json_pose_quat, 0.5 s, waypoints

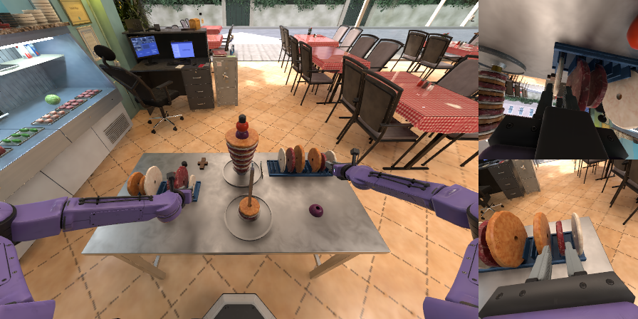R 692 -465 130, 85 2 -53, 4 -100 2, 28. L 549 236 112, 77 1 -64, -1 100 0, 23. Base. Head 0 45. Camera 131 0 718, 71 0 -70, 0 -100 0
{"right": {"position": [0.692, -0.465, 0.130], "rotation": [0.001, 0.874, 0.022, 0.485], "gripper": 0.028}, "left": {"position": [0.549, 0.236, 0.112], "rotation": [0.422, -0.007, 0.906, 0.001], "gripper": 0.023}, "base": [0.000, 0.000, 0.000], "head": [0.002, 0.781]}

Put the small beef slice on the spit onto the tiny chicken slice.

{"right": {"position": [0.709, -0.470, 0.104], "rotation": [-0.001, 0.879, 0.003, 0.476]}}
